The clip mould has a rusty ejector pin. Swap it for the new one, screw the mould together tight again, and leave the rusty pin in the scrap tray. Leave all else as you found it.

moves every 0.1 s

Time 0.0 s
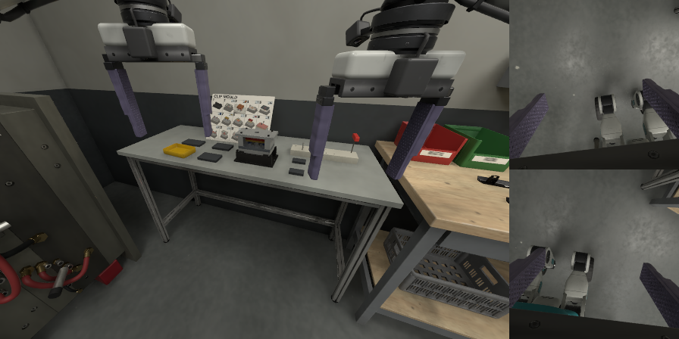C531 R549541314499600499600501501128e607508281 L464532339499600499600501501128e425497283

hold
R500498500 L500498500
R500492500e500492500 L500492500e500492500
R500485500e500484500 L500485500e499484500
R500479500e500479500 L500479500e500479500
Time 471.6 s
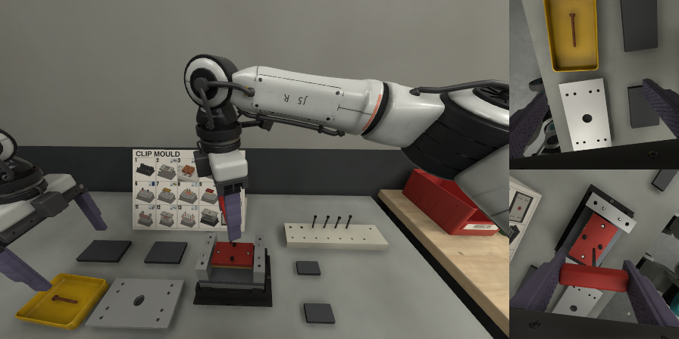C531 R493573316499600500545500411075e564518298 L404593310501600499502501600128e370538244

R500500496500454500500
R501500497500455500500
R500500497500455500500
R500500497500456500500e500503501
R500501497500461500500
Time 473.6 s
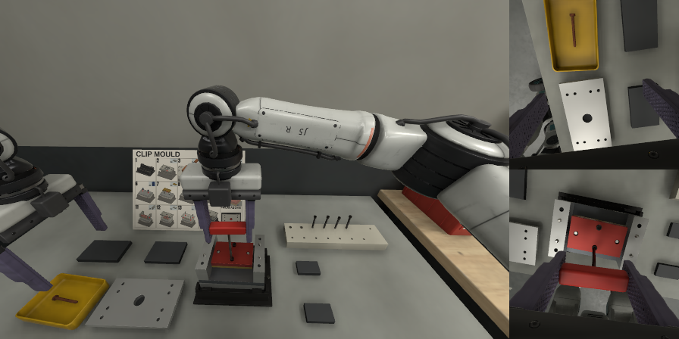C531 R493581313499600499600501498075e565526301 L404593310501600499502501600128e370538245

hold
hold
R501503502500497499500
R502501503500493499500
R502501503501491499500
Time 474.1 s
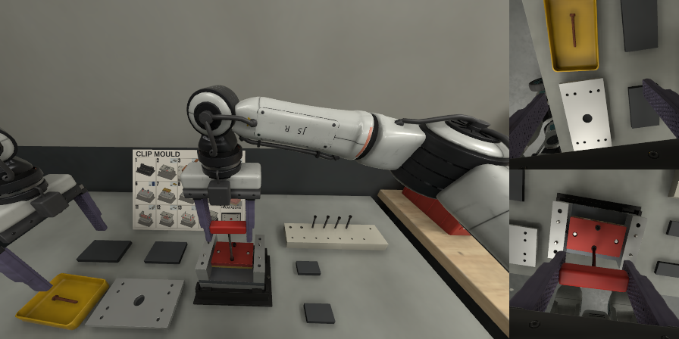C531 R493581313499600499600501498075e565527301 L404593310501600499502501600128e370538245

R502501502501491500500
R501502501501491500500
R500503501500494499500
R500502501500507499500
R500502500500518499500
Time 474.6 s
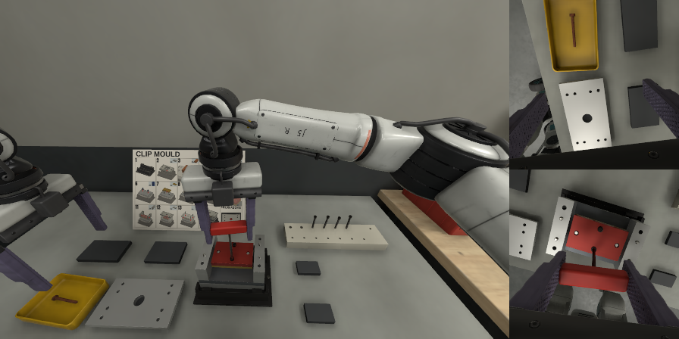C531 R493582314499600498600501507075e565527301 L404593310501600499502501600128e371538245

R500502500501515500500
hold
hold
R500501501500522500500
R501501500500544500500
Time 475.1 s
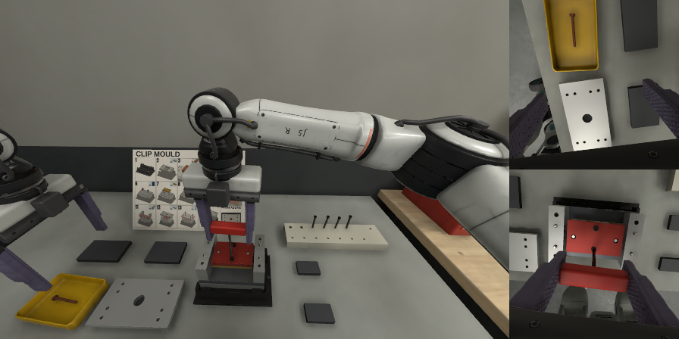C531 R493582313499600499598501482075e565526301 L404593310501600499502501600128e370538245

R501502500500551500500
R500502500500551500500e501492498
R500502500500551500500
R500502500500552500500
R500502500500552500500
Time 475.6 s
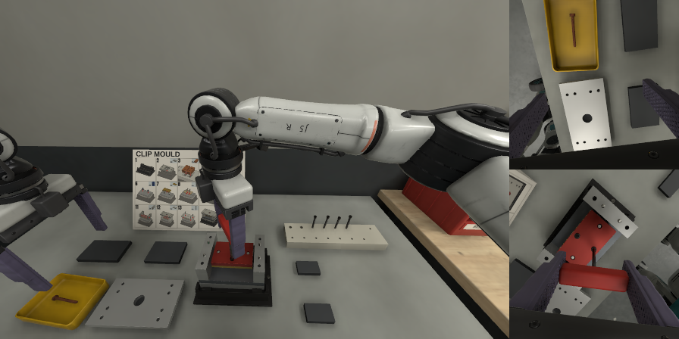C531 R493582312499600500540501408075e566523300 L404593310501600499502501600128e370538245

R499502500500551500500
R499502500500551500500
R500501500500552500500e500488496
R500501500501552500500
R500501500501551500500
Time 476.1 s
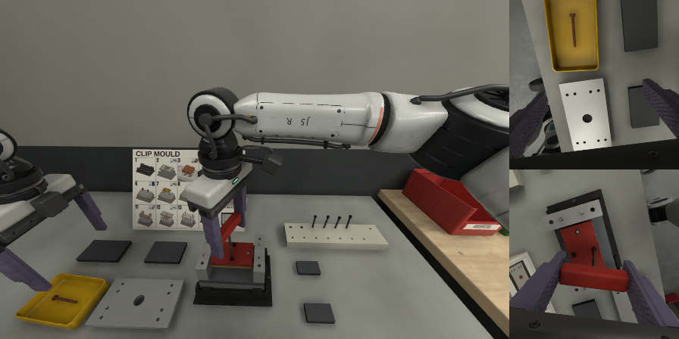C531 R492582312499600501454500411075e566517298 L404593310501600499502501600128e370538245

R499501501500551500500
R499501501500551500500
R499501501501551500500
R500501501501551500500
R500501501500551500500
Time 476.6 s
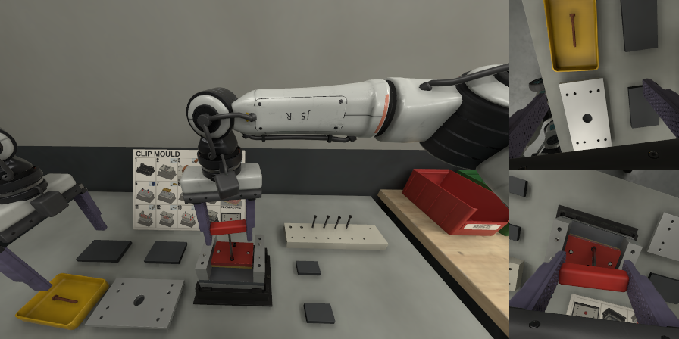C531 R491582312500600501401500488075e565512296 L404592310501600499502501600128e370538245

R500501502500551499500
R500502502500551499500
R500502502501552500500
R501502502501553500500
R501502502500549500500e496486492
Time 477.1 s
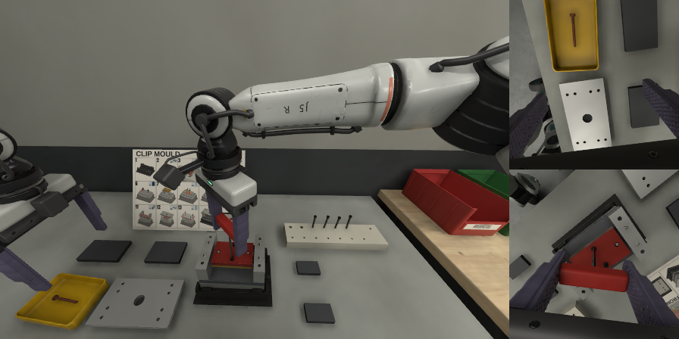C531 R491582313501600500441501581075e564507293 L404593310501600499502501600128e371538245

R501502502500532500500
hold
hold
hold
R501501501501497500500
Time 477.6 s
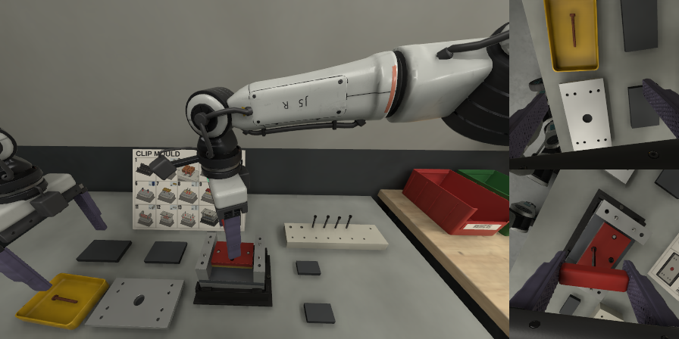C531 R491582313501600499463501593075e563504292 L404592310501600499502501600128e371537245

R501501501501492500500
R501499501501490500500
R500498502500490499500
R500496501500493499500
R500494501501496500500
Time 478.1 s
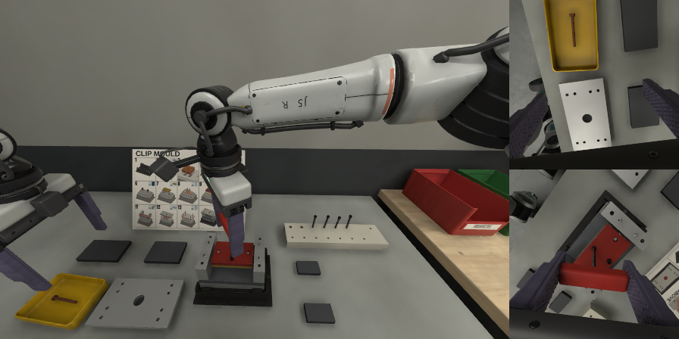C531 R491581313501600499450501587075e563505292 L404592310501600499502501600128e371537244

R500493501
R500491500500499500500
R503483501500498500500
R510476503500494500500
R528484510500484500500
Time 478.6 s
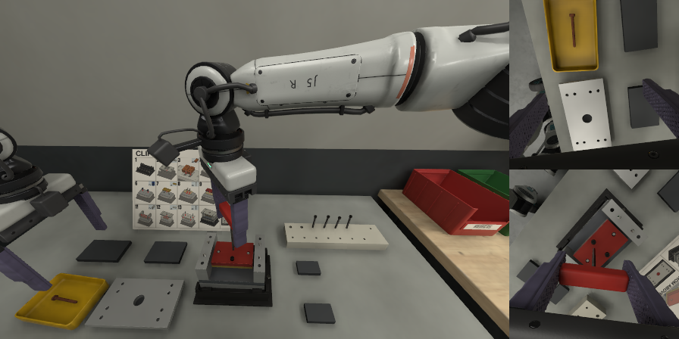C531 R493573314501600500445500583075e566502290 L404592310501600499502501600128e371537244

R545497516500473499500
R551504517500468499500
R551505515500468500500
R550506516500468499500
R550508518500468499500
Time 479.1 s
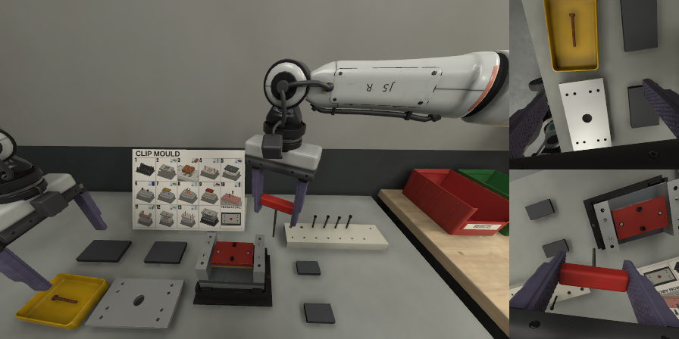C531 R517574322500600501411500546075e589509290 L404592310501600499502501600128e370537244

R550509519500469499500
R551509519500469499500
R550510519500468499500
R549511518500468500500
R549510517500468500500e525511488
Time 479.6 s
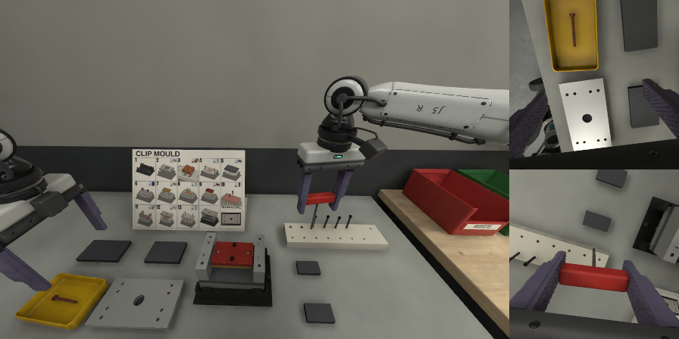C531 R545579332500600501401500487075e607519286 L404592310501600499502501600128e370538244

R550510517500468499500
R550509517501468499500
R551509517501468499500
R551508517500468500500
R550509517500468500500
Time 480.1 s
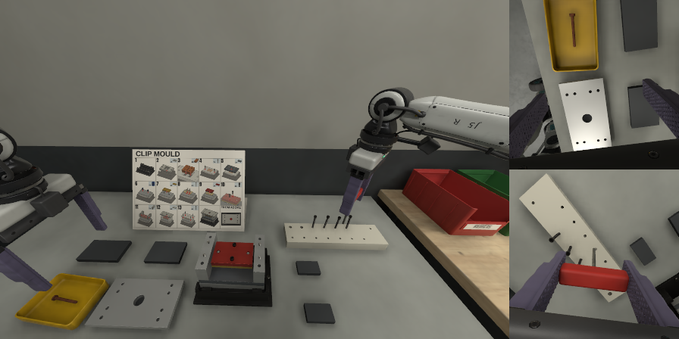C531 R576585341499600501431500428075e618526280 L404593310501600499502501600128e370538244

R550510517501468499500
R551510517501468499500
R551509518500468499500
R548511518500469499500
R535518514501476499500
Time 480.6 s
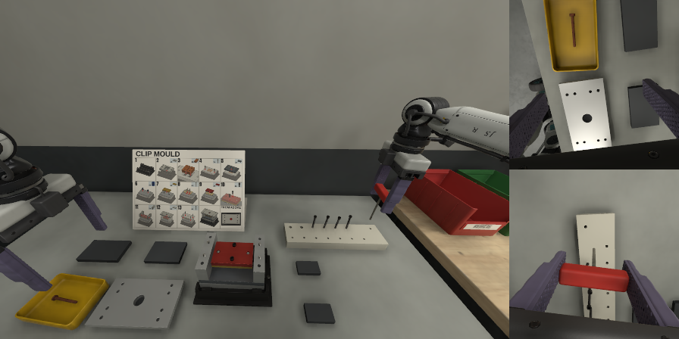C531 R604591351498600500484500401075e620531279 L404593310501600499502501600128e370538244

R522524509501485499500
R511524505501492499500
R503519502
R500511500500500500500
Re499497501
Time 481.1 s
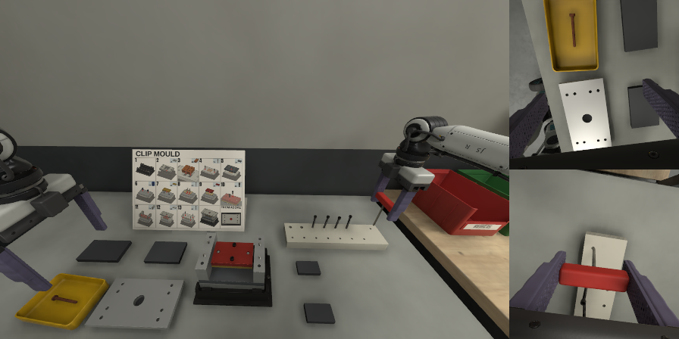C531 R611601353499600501498501400075e620536279 L404593310501600499502501600128e370538244

hold
hold
R497503500
R496507501
R498508501
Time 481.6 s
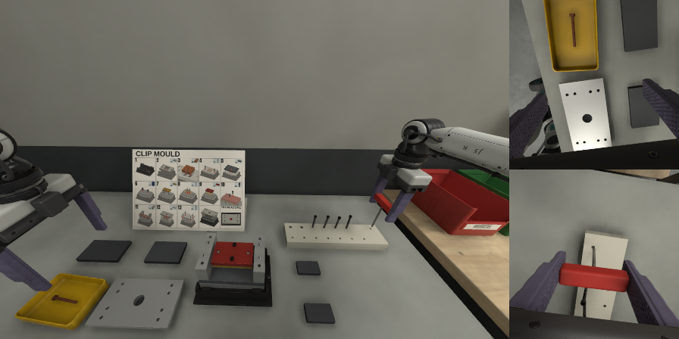C531 R610603353499600501498501400075e620535280 L404593310501600499502501600128e370538245

R500507500
R500505499
R500504499
R499503500
R499503500
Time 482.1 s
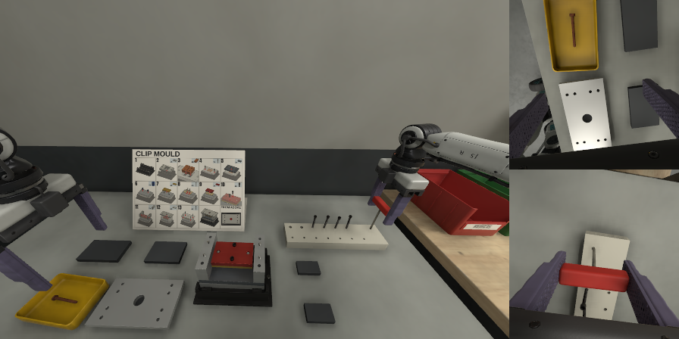C531 R610606353499600501498501400075e620536280 L404593310501600499502501600128e370538244

R499504500
R499505500
hold
hold
hold
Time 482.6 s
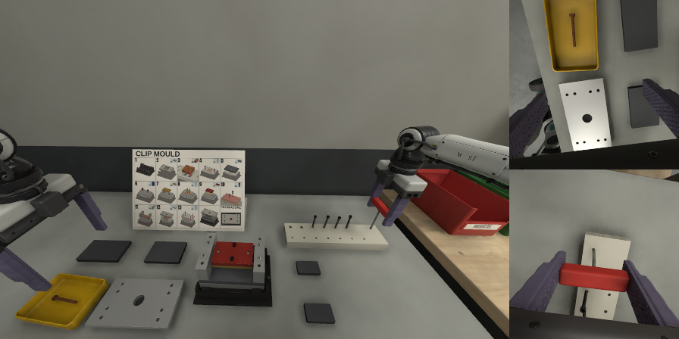C531 R610607353499600501498501400075e620537280 L404593310501600499502501600128e370537244

R499506500
R499512500
R499513500
R499510500500500501522
R499505500
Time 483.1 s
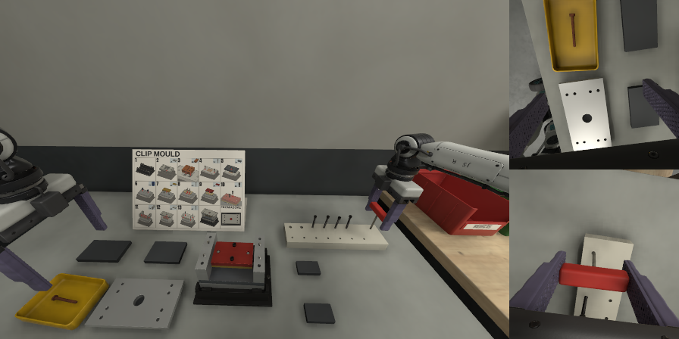C531 R610612353500600501498501400075e620539280 L404592310501600499502501600128e370537244

hold
hold
hold
R500500500
hold
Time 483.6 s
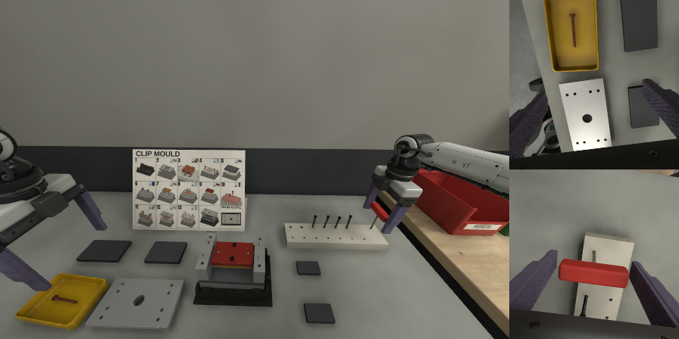C531 R609612353499600501498501400097e620539280 L404593310501600499502501600128e370537244

hold
hold
R500489500 L510509497
R500478500 L521518494
R500472501 L531525490
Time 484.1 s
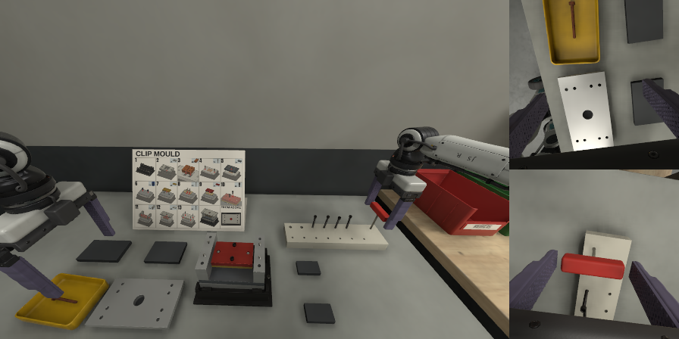C531 R609608353499600501498501400097e620537280 L409596309501600499502501600128e371538245

R500473501 L537530488
R500478500 L539533487
R500484499 L538532487
R500491500 L533530490
L526527493
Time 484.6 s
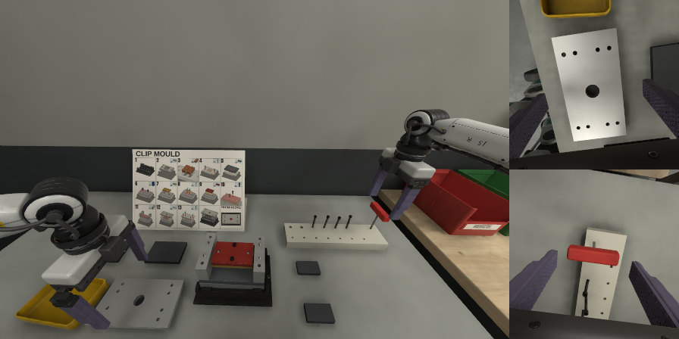C531 R609597354499600501498501400097e619533280 L430615302500600499502501600128e373541253

L516522496
L507516498
L502509499
hold
hold
hold
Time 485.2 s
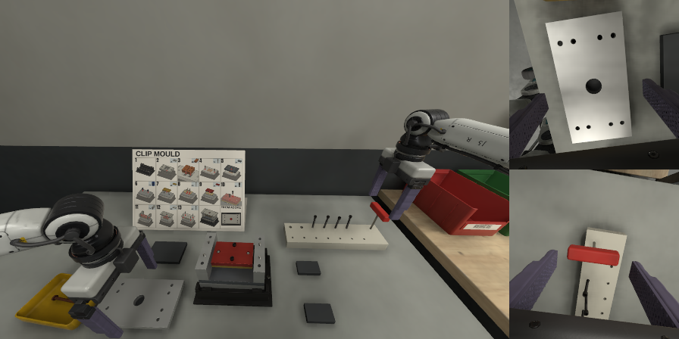C531 R609597354499600501498501400097e619533280 L433621301501600499502501600128e374543256

L500511500e501500503
L500522500500501500500e502502505
L500523500
L500517500500500500500
L500509500
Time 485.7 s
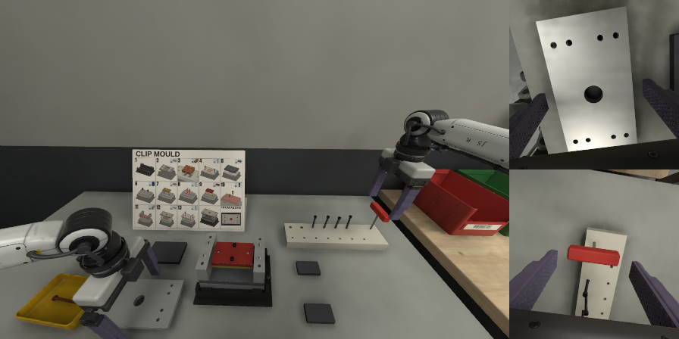C531 R609597354499600501498501400097e619533280 L433630301501600499503501600128e375545258

hold
hold
L500499500500500500460
L500500500500500500460
L500500500500500500460
L500500500500500500460
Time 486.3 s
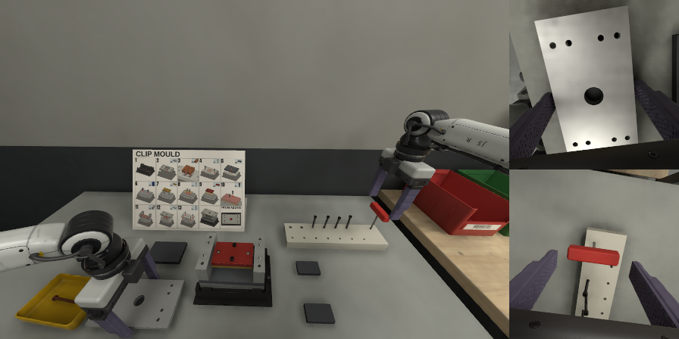C531 R609597354499600501498501400097e619533280 L433631301501600499503501600099e375545258

L500500500500500500460
L500500500500500500490
L500500500500500500490
L500499501500500500490
L500497501
L500496501
L499494500
L500493500
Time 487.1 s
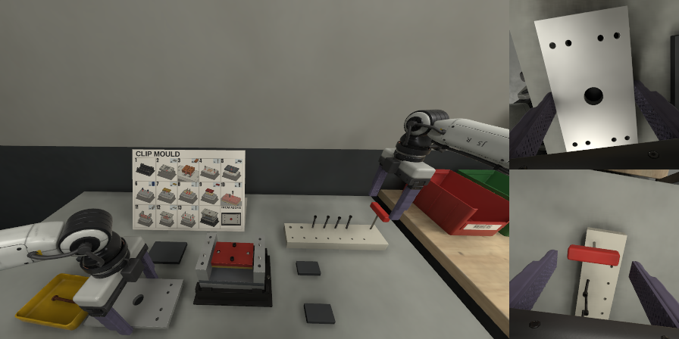C531 R609597354499600501498501400097e620533280 L433630301501600499503501600100e375545258

L500492500
L500487500
L501484500
L501481500
L501478500
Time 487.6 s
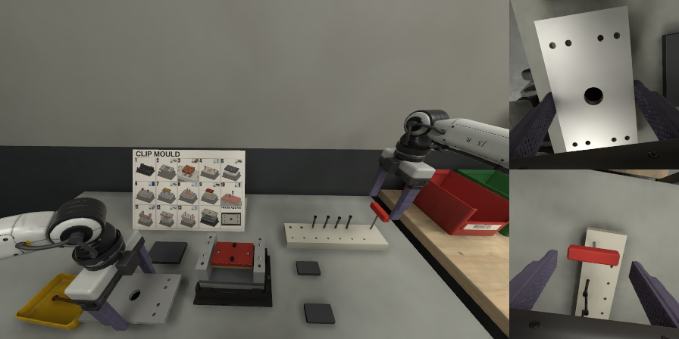C531 R609597354499600501498501400097e620533280 L433622301501600499503501600100e375543257

L501479501
L500483501
L499489500
hold
hold
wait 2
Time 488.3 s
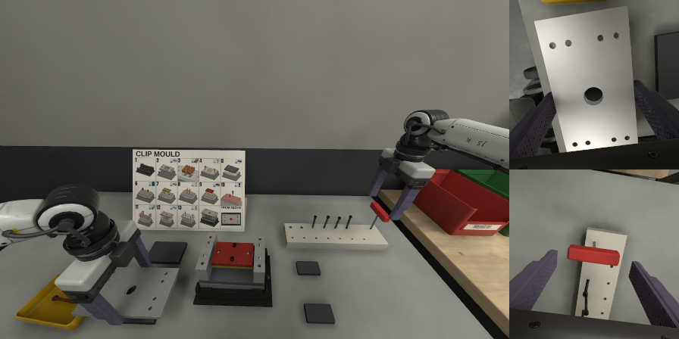C531 R609597354499600501498501400097e620533280 L433617301501600499503501600100e375541256

L511494503
L522489506
L533483510
L541480512e523488536
L544480512501501500500e529486538
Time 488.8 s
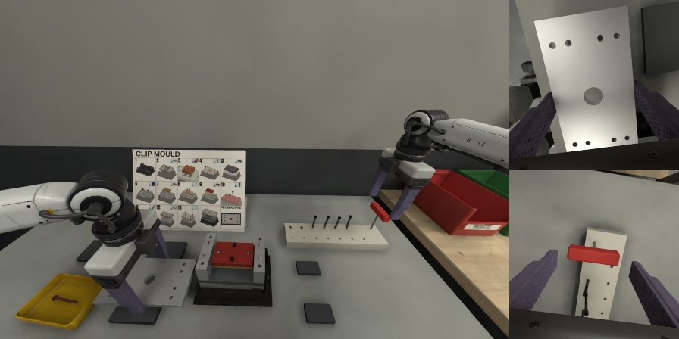C531 R609597354499600501498501400097e620533280 L444612304501600499503501600100e382538269

L544480512e531486535
L549481513
L554478515
L558476515
L547481512499501499460
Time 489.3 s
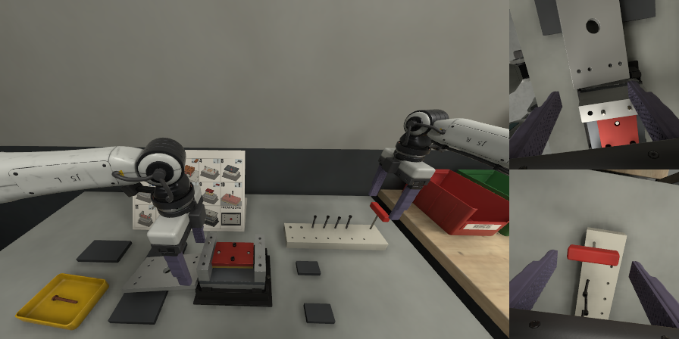C531 R609597354499600501498501400097e619533280 L468601311500600500504500600090e401531287

L547483511499502497460
L541484512499501499460
L535491511
L527501508501500499460e525496509
L514509505501500499460
